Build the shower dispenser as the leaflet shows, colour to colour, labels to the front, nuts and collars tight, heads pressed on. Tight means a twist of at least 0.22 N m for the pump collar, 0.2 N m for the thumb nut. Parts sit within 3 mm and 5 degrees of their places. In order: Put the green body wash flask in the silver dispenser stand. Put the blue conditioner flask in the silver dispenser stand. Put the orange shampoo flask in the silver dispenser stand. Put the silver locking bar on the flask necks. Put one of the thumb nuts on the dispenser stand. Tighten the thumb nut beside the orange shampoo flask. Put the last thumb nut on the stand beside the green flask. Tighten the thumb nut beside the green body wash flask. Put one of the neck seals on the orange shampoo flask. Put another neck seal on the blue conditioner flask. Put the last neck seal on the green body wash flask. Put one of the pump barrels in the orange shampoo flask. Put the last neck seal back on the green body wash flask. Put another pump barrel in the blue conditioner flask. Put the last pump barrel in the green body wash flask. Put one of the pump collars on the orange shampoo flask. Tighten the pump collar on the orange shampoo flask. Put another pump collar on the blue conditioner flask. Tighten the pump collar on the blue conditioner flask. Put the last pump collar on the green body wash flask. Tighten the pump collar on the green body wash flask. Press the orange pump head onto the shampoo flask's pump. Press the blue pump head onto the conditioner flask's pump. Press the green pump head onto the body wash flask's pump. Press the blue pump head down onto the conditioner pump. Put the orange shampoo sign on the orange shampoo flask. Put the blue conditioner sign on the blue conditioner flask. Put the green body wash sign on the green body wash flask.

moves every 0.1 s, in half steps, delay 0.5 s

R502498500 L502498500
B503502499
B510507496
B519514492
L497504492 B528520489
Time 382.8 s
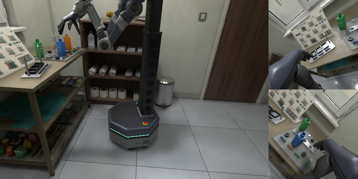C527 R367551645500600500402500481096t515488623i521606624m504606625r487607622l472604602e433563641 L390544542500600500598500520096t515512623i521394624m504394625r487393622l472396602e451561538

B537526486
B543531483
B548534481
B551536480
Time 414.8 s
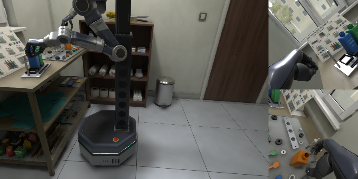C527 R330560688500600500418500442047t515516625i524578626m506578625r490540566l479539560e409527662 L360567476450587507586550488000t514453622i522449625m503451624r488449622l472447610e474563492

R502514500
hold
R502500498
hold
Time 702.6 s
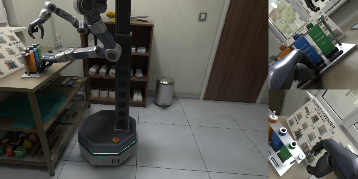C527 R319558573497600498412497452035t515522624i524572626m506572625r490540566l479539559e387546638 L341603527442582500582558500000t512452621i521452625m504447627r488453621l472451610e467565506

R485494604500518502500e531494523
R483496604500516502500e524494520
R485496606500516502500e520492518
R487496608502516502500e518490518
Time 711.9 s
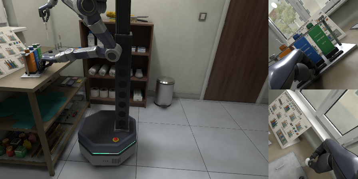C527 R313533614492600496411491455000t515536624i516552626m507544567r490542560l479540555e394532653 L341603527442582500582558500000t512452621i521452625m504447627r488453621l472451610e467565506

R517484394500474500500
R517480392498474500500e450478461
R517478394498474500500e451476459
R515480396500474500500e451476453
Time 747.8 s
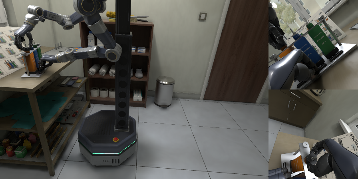C527 R329566511500600499433500426027t515526624i524569625m506568625r490543556l478541551e363536603 L341603527442582501582558500000t511452621i521452625m504447627r488453621l472451610e467565507

R500504502500600500500
R500504502500596500500t502521494e518486408
R502504502502566500500
hold
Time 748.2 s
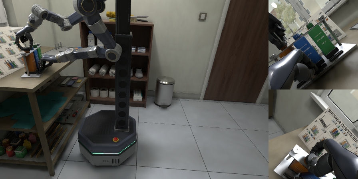C527 R329566511500600500401500490027t516526624i523568625m506568625r490543556l478541551e362533588 L341603527442582501582558500000t511452621i521452625m504447627r488453621l472451610e467565507

R502502504502506500500
hold
Rt502519495i499492498m501493498
R500502504500498500500t501508498i500496499m500497499
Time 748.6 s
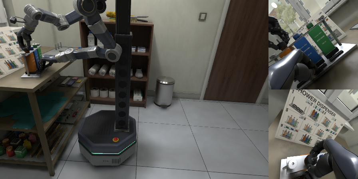C527 R329566511500600499417500556027t515525624i523568625m506568625r490543556l478541551e365531570 L341603527442582501582558500000t512452621i521452625m504447627r488453621l472451610e467565507

R498502504500492500500t500499500i500501500m500501500
R498502504500462500500t500498500i500502500m499502500
R500502502500424500500t499498500i499504500m500504500e482510574
R500498502500406500500t499496500i500505500m500505500
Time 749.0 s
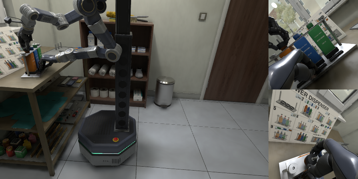C527 R329566511500600500421500561027t515525624i523568625m506568625r490543556l478541551e365531569 L341603527442582501582558500000t512452621i521452625m504447627r488453621l472451610e467565507

R502498504500402500500t499493500i500507500m500507500r500498503l500500502
R504498502498400500500t500493500m500506500r500499503l500499503e496508595
R504498500498400500500t500496500i500504500m501504500r500498507l500498506
R502498500500402500500r500500504l500499504
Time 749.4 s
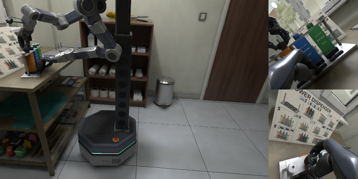C527 R329566511500600500410500543031t516523624i523569625m505569625r490543556l478541551e363532577 L341603527442582501582558500000t512452622i521453625m504448627r488453621l472451610e467565507

R502498500500402500500r500500503
R502496500498404498500r500500502l501500502e501490546
R500496500498408498500r500500502
R500498500498410500500r500500502e493482507
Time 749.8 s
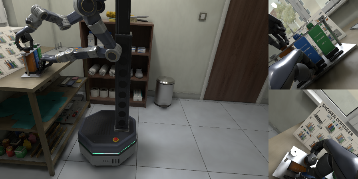C527 R329566511500600500405500470046t515516624i523576625m505577625r490542559l478541553e362534597 L341603527442582501582558500000t512452622i521452625m504447627r488453621l472451610e467565507

R502498498498410500500r500500502l500500502
R500496498498408498500
R502498498498406498500r500499501e482472440
R502498500498402500500
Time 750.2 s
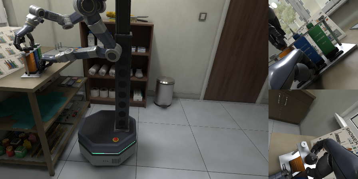C527 R329567511500600501449501414047t515515624i523578625m507577625r490541563l478540557e362533607 L341603527442582501582558500000t512452622i521452625m504447627r488453621l472451610e467565507

R502498500500402502500
R502498498500420500500
R502498498498460500500
R502500502500490500500
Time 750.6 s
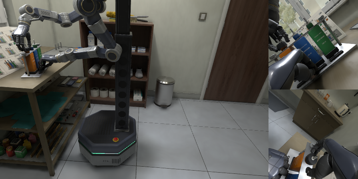C527 R329567511501600501515501401047t515515624i523578625m507577625r490541565l478539559e359528599 L341603527442582500582558500000t512452622i521453625m504447627r488453621l472451610e467565507

hold
hold
R500500500500502502500t500508500i500493500m500493500
R500500498500504502500t500503500i500499500m500499500
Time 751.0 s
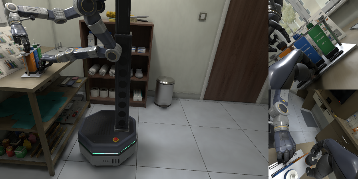C527 R329566510501600500571499429047t515515624i523578625m507577625r490540566l478539559e358521583 L341603527442582501582558500000t512452622i521452625m504447627r488453621l472451610e467565507

R500500500500510500500t501514498i500494499m500495499r500500499l501500499
R500500502500522500500t500504500i500496500m500496500r500500501l501500500
R500500502500552500500m500496501e501522562
R502500502500580500500t500496501i500502501m500497501r500500501 Le497504492
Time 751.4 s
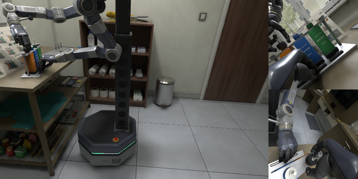C527 R329566511501600500572500430047t515515624i523577625m507577625r490540566l478539559e358521583 L341603527442582501582558500000t512452622i521452625m504447627r488453621l472451610e467565507

R502500502500594500500m500499500
R502500502500596500500t501512498i500494499m500494498r500500498l500500499
R502498500498592500500t502525493i499486497m499488496r500500497l500500497
R502498498498590500500t503532488i498482495m499484494r500500497e513520531
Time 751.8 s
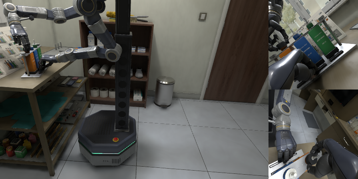C527 R329566511500600500561500421032t515524624i523572625m507571625r490540566l479539559e358523590 L341603527442582501582558500000t512452622i521452625m504447627r488453621l472451610e467565507

R500498500500588500500i498485496r500500497
R500498500500588500500t503530489i498484496m499483494r500500497l501500498
R500498500500590502500t503529490l501501498
R500498500500594502500t503527490i498485496m500484494r500500497l501501498
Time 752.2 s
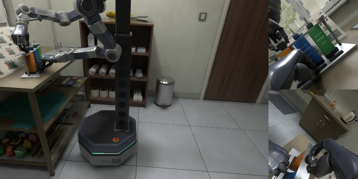C527 R329567511500600501496501400030t515525624i524570625m507571625r490540565l479539559e361529606 L341603527442582501582558500000t512452621i521452625m504447627r488453621l472451610e467566506

R498498500500598500500t503524492i498487496m500487495l500500498e493498436
R498498500500598500500t502520494i498490497m500490496r500501497l500500498
R498498500500596502500t502517495i498492498m500491497l500500498
R498498502502596502500t502516496i499493498m500492497r500501498l500501498e504490407
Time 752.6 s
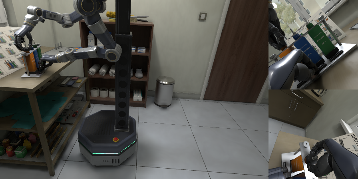C527 R329567511501600500435500424027t515527624i524569625m506569625r490540562l479540556e362532605 L341603527442582501582558500000t512452621i521452625m504447627r488453621l472451610e467566506

R498498502502598500500t502515496m500493497r500501498
R498498502500598500500m500493498l500501499
R500498502500572502500t502519495m500493498r499501499l500501499
R500498502502532502500t502521494i498492498m500492497r499501499e505488469
